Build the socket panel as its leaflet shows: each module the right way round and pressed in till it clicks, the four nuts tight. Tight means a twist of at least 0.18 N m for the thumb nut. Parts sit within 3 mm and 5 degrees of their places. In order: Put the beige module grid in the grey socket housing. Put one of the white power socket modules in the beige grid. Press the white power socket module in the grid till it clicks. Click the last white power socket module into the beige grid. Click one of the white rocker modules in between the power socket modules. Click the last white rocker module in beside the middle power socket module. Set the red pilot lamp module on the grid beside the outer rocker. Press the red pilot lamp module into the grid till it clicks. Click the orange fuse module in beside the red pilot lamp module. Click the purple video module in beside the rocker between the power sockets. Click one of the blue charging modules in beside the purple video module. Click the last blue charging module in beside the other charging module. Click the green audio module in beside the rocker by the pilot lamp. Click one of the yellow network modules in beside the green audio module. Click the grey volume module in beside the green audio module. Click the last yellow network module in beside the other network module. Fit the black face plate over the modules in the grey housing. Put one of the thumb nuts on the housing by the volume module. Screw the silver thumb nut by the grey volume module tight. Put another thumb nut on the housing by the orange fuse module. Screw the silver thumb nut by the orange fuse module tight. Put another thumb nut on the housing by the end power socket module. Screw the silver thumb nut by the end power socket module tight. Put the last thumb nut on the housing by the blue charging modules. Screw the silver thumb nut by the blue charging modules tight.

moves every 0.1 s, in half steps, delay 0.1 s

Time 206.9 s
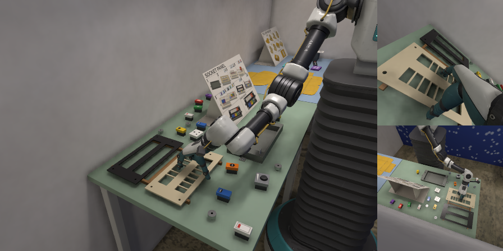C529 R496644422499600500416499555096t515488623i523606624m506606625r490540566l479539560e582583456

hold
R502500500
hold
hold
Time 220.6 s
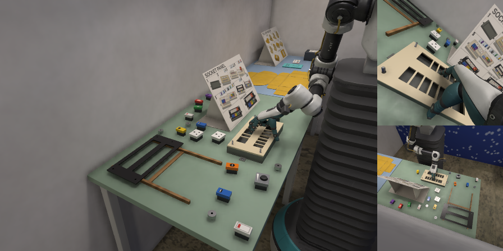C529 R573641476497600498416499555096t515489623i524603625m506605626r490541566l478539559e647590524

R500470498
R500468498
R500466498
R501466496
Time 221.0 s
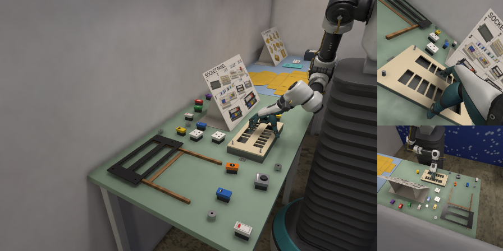C529 R573636476497600498416499555096t515489623i524603625m506605626r490541566l478539559e647589525

R501478496
R501488496
hold
hold
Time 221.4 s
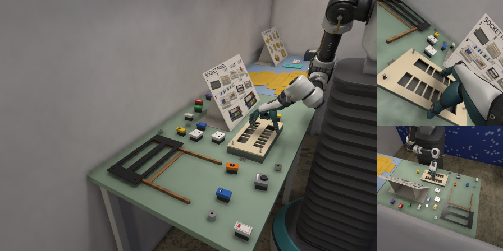C529 R573632476497600498416499555096t515489623i524603625m506605626r490541566l478539559e646589525

hold
hold
R486496499500502500500t500508501i500495500m500495500
R471494500t500514501i500489500m500489500
R454490502502502498500m500489500
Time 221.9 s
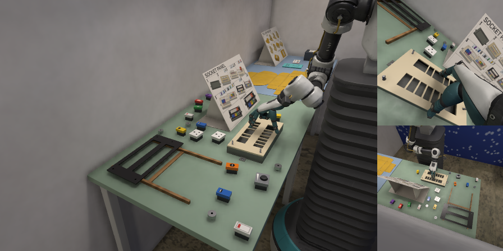C529 R571632476497600497417499555093t515493624i523599626m506602626r490541566l478539559e645589525

R444488504503504497500m500489500
R430482503503506497500i500499499m500495500
R420480503505506497500t500502498i500495500m500495500
R413482505504506499500m500496500
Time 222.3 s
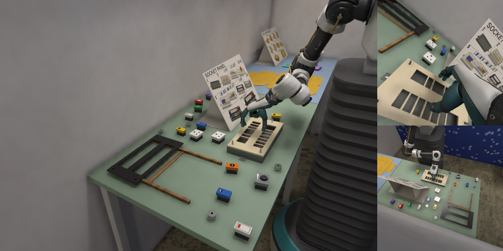C529 R559630477499600499418500558072t515504625i523592625m506590626r490541566l478539559e626587531

R410486507502506498500t500504500i500497500
R414494510500506500500t501513500i500494500m500493499r500500498l501500498
R420500509500506500500t500501500i500499500m501500500r500500501l501500500
R426504508500506500500
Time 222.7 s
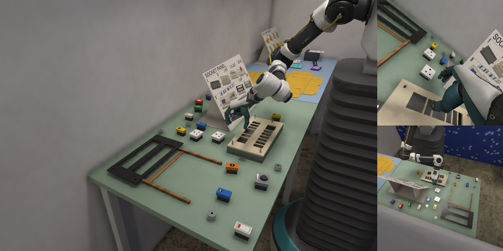C529 R542628479499600500421500561057t515512625i523585625m506584625r490541565l479539558e601576535

R433502506502506500500m500503500
R441504505500506500500t500497500l500500501
R448506503500504500500
R460512504
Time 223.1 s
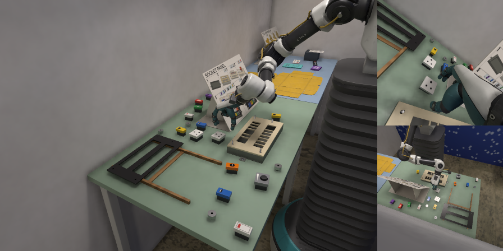C529 R529630481500600500423500564064t515508624i523586625m506587625r490541566l479539559e591571534

R475520501500502502500
R490522500
R497518497
R500510498502500500500
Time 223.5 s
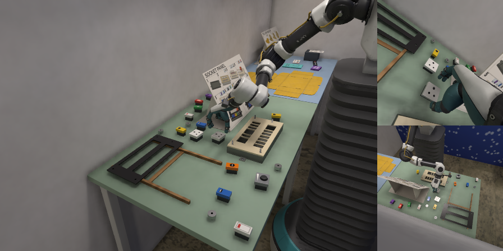C529 R524634481500600500424500565064t515507624i523586625m506587625r490541566l479539560e590573531

hold
hold
R500498498
hold
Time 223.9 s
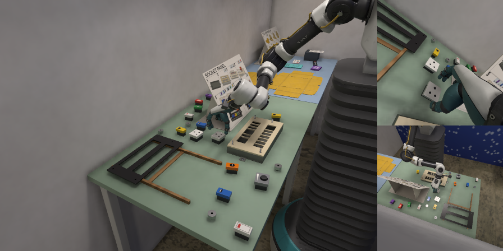C529 R524635481500600501424499565064t515507624i523586625m506587625r490541566l479539560e592575529

R500502498
R503512497
R503520497498500500500
R503522497
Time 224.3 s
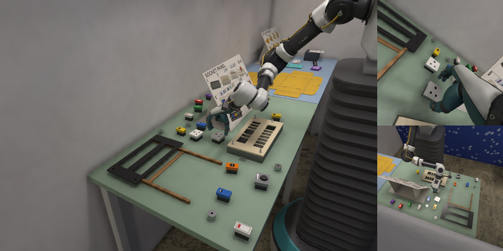C529 R524637481500600501424499565064t515507624i523586625m506587625r490541566l479539560e593576529

R500518498
R500514498
R500512498
R500508498
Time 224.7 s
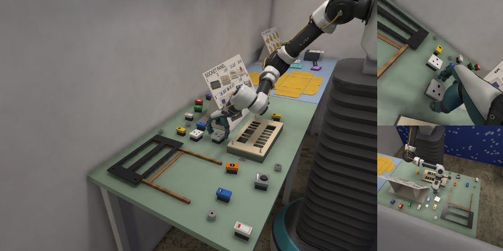C529 R525641481500600500424500565064t515507624i523586625m506587625r490541566l479539560e595579527

R500504498
R502502498
R502500498
hold
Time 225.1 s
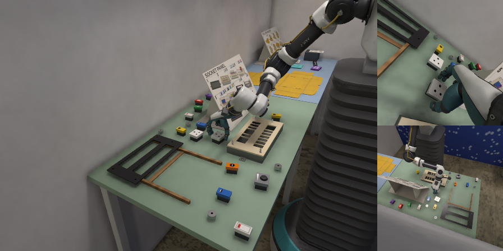C529 R524642481500600500424500565064t515507624i523586625m506587625r490541566l479539560e596580526

hold
Rt500505500i500495500m500495500
hold
Rt500505500i500495500m500495500
Rt500504500i500495500m500495500
Rt500504500i500495500m500495500
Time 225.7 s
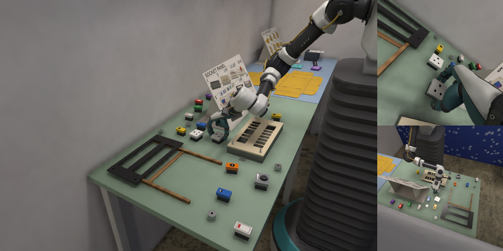C529 R525642481500600500424500565055t515512624i523582625m506582625r490541566l479539560e596580526

Rt500504500i500495500m500495500
Rt500504500i500495500m500495500
Rt500504500i500495500m500495500
Rt500504500i500495500m500495500
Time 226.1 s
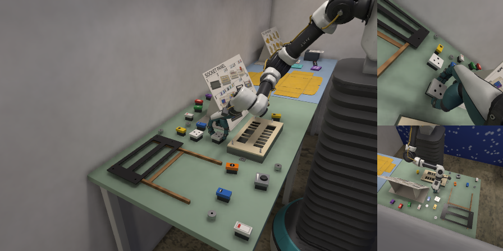C529 R525642481500600500424500565044t515516624i523576625m506576625r490541566l479539560e596580526

Rt500501500i500499500m501500500
Rt501512498i500495499m500496499r500500498l500500499
Rt502524495i499490498m500491497r500500497l500500497
Rt503531491i499486496m499486495
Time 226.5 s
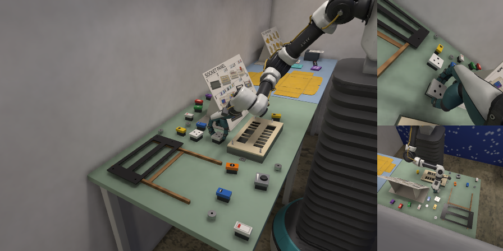C529 R525642481500600500424500565041t515518624i524573625m506574625r490541566l479539559e596580526

Rt502529492i498485496r500500497l501500497
Rt502530491i498483496m499484495r500500497l501501497
hold
Rr500500497l500500498
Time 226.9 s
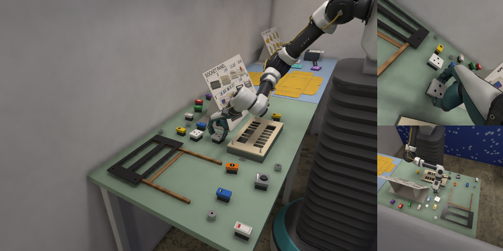C529 R525642481500600500424500565039t515519624i523573625m506573625r490541562l479540555e596580526

Rl500500498
Rr499500497l500500498
R500494498
R502484498
R502470500r500501498l500501499
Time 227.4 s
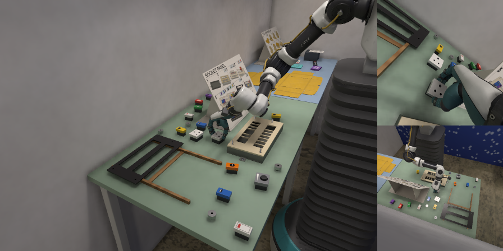C529 R524642481500600500424500565039t515519624i523573625m506573625r490540558l479540552e596580526

R502456500
R502448498
R515448499500498502500
R533454501500496502500r500502499l500501499
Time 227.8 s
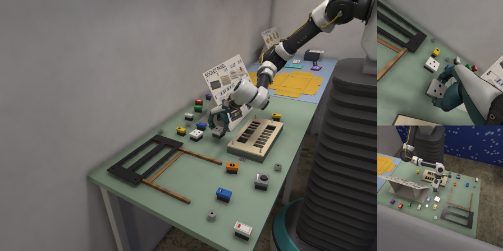C529 R525634481499600500424500565039t515519624i523573625m506573625r490541557l479541552e592575530

R554472504502494500500
R569486503500492500500
R575494502500492500500
R575496502500490500500
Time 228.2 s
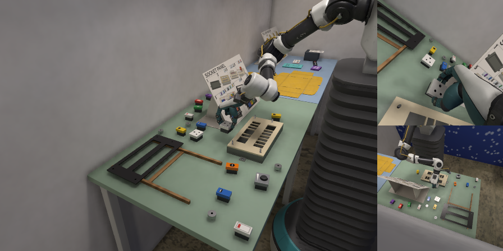C529 R535629482498600499421499562039t515519624i523573625m506573625r490543556l478542551e591567538

R571498501500492500500
R567498503500492500500
R559496503500494500500
R553496503500494500500
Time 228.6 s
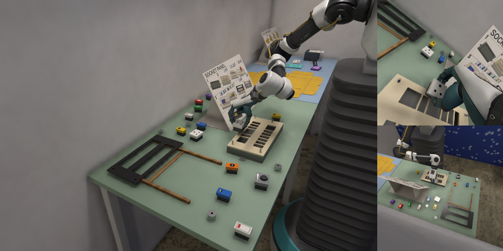C529 R549629483498600499418499557039t515519624i523573625m506573625r490543556l478542551e601570542

R547498502500494502500
R539502500
R529508498502496500500
R518516500
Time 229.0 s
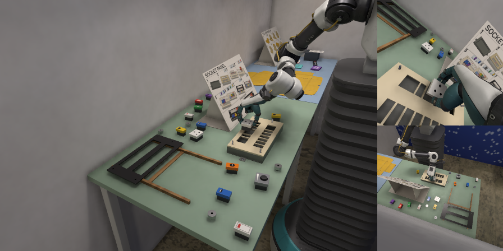C529 R557629484497600499416498555039t515519624i523573625m506573625r490543556l478542551e613573544

R509518498
R503516497
R499508496
R500504498
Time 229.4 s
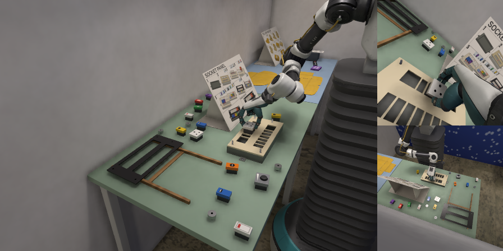C529 R559633484497600500416498554039t515519624i523573625m506573625r490543556l478542551e619577542

hold
hold
hold
R501498496498500500500
R501502496
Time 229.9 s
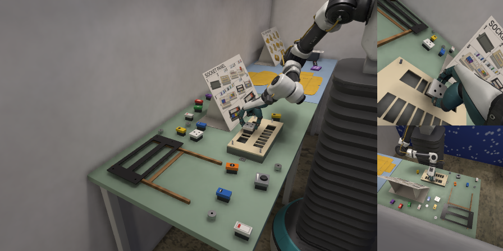C529 R559633484497600500416498554039t515519624i523573625m506573625r490543556l478542551e620578541

R501504496
R501506496500500498500
R501506496
R500508498
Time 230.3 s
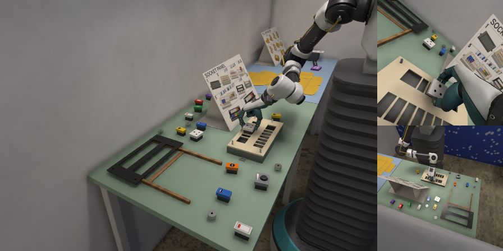C529 R559634484498600499416499554039t515519624i523573625m506573625r490543556l478542551e620578541

R500508498
R500506498
R501504496
hold
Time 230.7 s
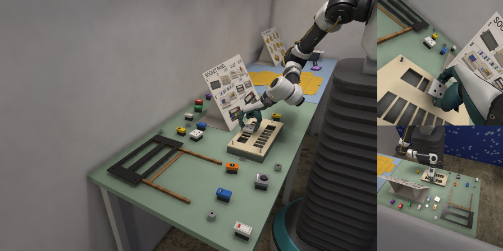C529 R559636484499600499416499554039t515519624i523573625m506573625r490543556l478542551e620578541

hold
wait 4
R500500498
hold
hold
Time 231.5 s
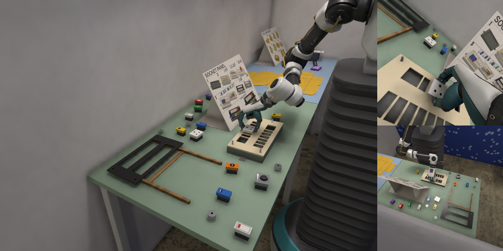C529 R559636484498600499416499554039t515519624i523573625m506573625r490543556l478542551e621579540

hold
R501500496
hold
R501500496
R500500498
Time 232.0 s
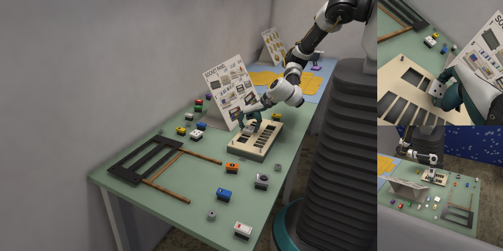C529 R559637484499600499416499554039t515519624i523573625m506573625r490543556l478542551e621579540

hold
R500500498
R500500498
R500502498
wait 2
R500504498
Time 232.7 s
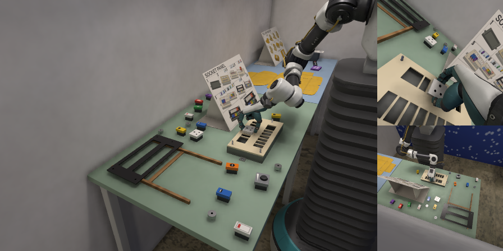C529 R559637484498600499416499554039t515519624i523573625m506573625r490543556l478542551e621579540

hold
R501506496
R501508496500500500500
hold
R502510498
hold
R502512498
R500498498
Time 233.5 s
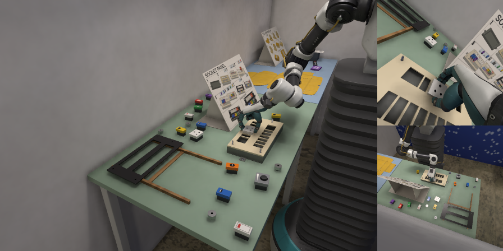C529 R559637484498600498416499554039t515519624i523573625m506573625r490543556l478542551e621579540

hold
hold
hold
hold
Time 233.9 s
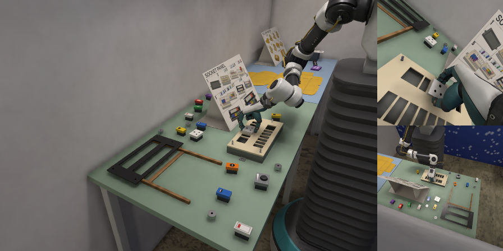C529 R559637484498600498416500554039t515519624i523573625m506573625r490543556l478542551e621579540

hold
R503498497
R503500497
hold
R501502496
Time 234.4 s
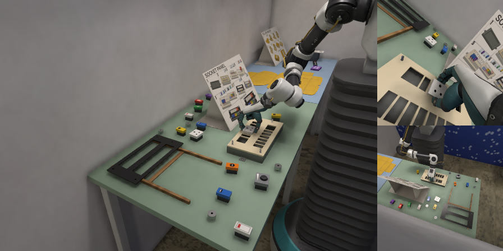C529 R559637484498600499416499554039t515519624i523573625m506573625r490543556l478542551e622579540

hold
R501504496
hold
R500506498
hold
R500508498
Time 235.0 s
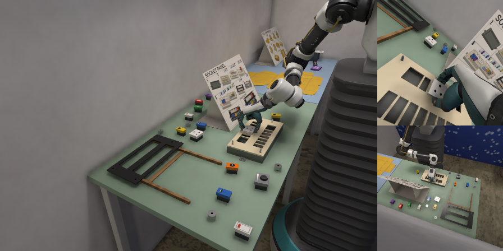C529 R559637484498600498416499554039t515519624i523573625m506573625r490543556l478542551e622579540

hold
R500510498
hold
R500512498
hold
R500514498
R500516498
R500518498
hold
R500520498
hold
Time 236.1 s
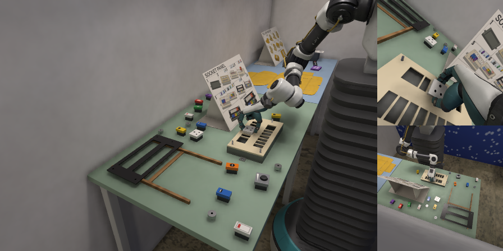C529 R559637484498600498416499554039t514519624i523572625m505573625r490543556l478542551e621579540

hold
R502516498
R502510498
R502506498
R502500498
hold
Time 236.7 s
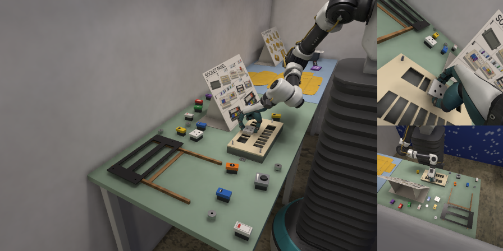C529 R559637484498600498416499554039t514519624i523572625m506573625r490543556l478542551e621579540

hold
R502496498
hold
hold
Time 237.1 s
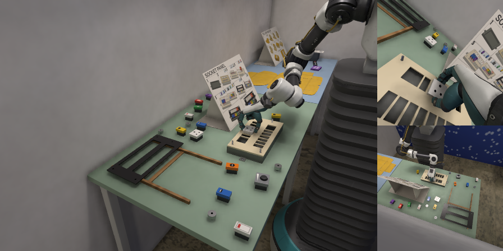C529 R559637484498600498416499554039t515519624i523572625m506573625r490543556l478542551e622579540

R501498496
Rt502527493i499487497m500488496
Rt501511498i500494499m500495499
Rt500499500i500501500m500501500
Rt500497500i500503500m500503500
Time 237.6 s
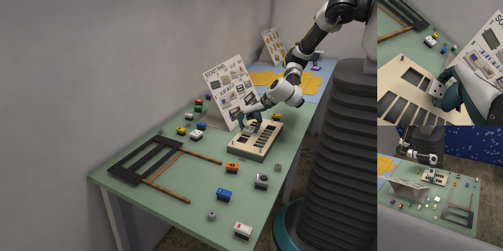C529 R559637484498600498416499554040t515518624i523573625m506573625r490543556l478542551e622579540

Rt500496500i500504500m500504500
Rt500494500i500507500m500507500r500499504l500499503
Rt500496500i500505500m500505500
Rt500499500r500498507l501498506
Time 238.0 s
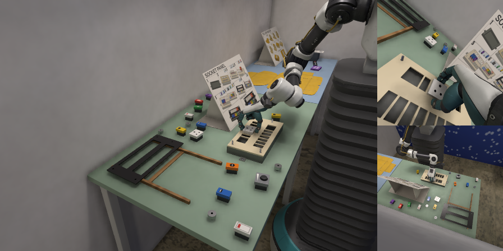C529 R559637484498600498416499554052t515513624i523579625m506579625r490542558l478541552e622579540

Rl500499503
Rr500501503
Rr500500502l500500502
Rr500500502
Rr500499502
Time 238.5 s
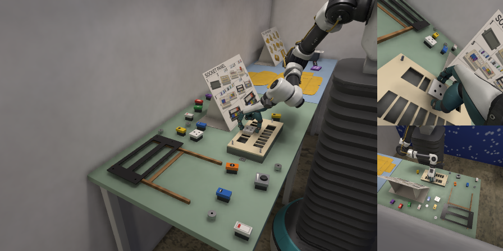C529 R559637484498600498416499554053t515513624i523581625m506581625r490541564l478540557e622579540

Rl501499502
R500494498r500499501
R500484498502500498500
R502476498
R503474497503502497500
